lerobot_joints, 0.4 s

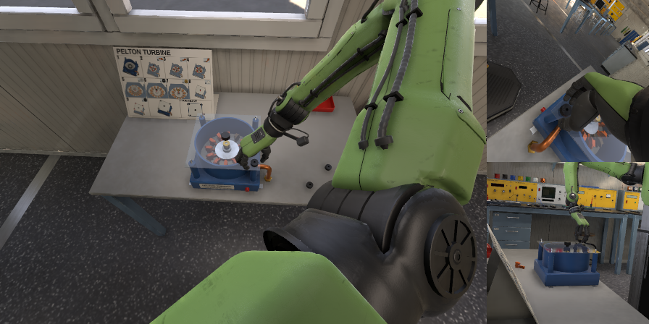R joints -54 120 115 12 60, 373 -291 176, 2 -6 -100, 35 94 -5, 39, tips 15 19 124, 24 74 126, 6 74 125, -10 40 66. Torso joints 742. Base. Head -37 57. Camera 106 -42 743, 43 -33 -84, -61 -80 0
{"j1.pos": -54.0, "j2.pos": 120.3, "j3.pos": 115.0, "j4.pos": 11.7, "j5.pos": 59.7, "grip.pos": 41, "thumb_x.pos": 14.7, "thumb_y.pos": 19.4, "thumb_z.pos": 124.5, "index_x.pos": 23.9, "index_y.pos": 73.7, "index_z.pos": 125.7, "middle_x.pos": 6.4, "middle_y.pos": 74.0, "middle_z.pos": 125.3, "ring_x.pos": -9.7, "ring_y.pos": 40.3, "ring_z.pos": 65.9, "t1.pos": 741.9, "forward.pos": 0.0, "left.pos": 0.0, "turn_left.pos": 0.0, "pan.pos": -37.3, "tilt.pos": 57.3}

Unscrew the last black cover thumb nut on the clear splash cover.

{"j1.pos": -52.2, "j2.pos": 113.5, "j3.pos": 118.0, "j4.pos": 3.2, "j5.pos": 69.9, "grip.pos": 41, "thumb_x.pos": 14.8, "thumb_y.pos": 19.4, "thumb_z.pos": 124.5, "index_x.pos": 23.9, "index_y.pos": 73.4, "index_z.pos": 125.8, "middle_x.pos": 6.4, "middle_y.pos": 74.4, "middle_z.pos": 125.3, "ring_x.pos": -9.7, "ring_y.pos": 40.3, "ring_z.pos": 66.0, "t1.pos": 741.9, "forward.pos": 0.0, "left.pos": 0.0, "turn_left.pos": 0.0, "pan.pos": -37.3, "tilt.pos": 57.3}
